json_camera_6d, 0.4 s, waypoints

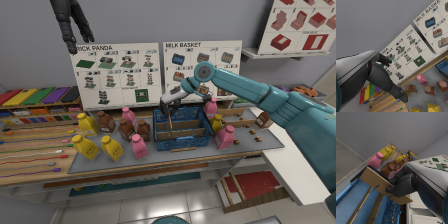R 2 11 493, -11 73 67, -99 -4 -11, 0, tips 15 39 124, 22 50 125, 5 52 125. L -225 -183 293, 0 72 69, 18 68 -71, 96, tips 15 12 123, 21 -106 124, 4 -106 125. Camera 513, 0 -72 -69
{"right": {"position": [0.002, 0.011, 0.493], "rotation": [0.052, 0.680, -0.731, -0.993, -0.042, -0.110], "gripper": 0.000, "thumb": [0.015, 0.039, 0.124], "index": [0.022, 0.050, 0.125], "middle": [0.005, 0.052, 0.125]}, "left": {"position": [-0.225, -0.183, 0.293], "rotation": [0.984, -0.122, 0.127, 0.176, 0.682, -0.709], "gripper": 0.096, "thumb": [0.015, 0.012, 0.123], "index": [0.021, -0.106, 0.124], "middle": [0.004, -0.106, 0.125]}}

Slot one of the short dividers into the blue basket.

{"right": {"position": [0.004, 0.031, 0.514], "rotation": [0.053, 0.680, -0.731, -0.993, -0.041, -0.110], "gripper": 0.000, "thumb": [0.020, 0.068, 0.111], "index": [0.019, 0.030, 0.115], "middle": [0.005, 0.044, 0.120]}, "left": {"position": [-0.225, -0.183, 0.293], "rotation": [0.984, -0.122, 0.127, 0.176, 0.683, -0.709], "gripper": 0.096, "thumb": [0.015, 0.012, 0.123], "index": [0.021, -0.106, 0.124], "middle": [0.004, -0.106, 0.125]}}
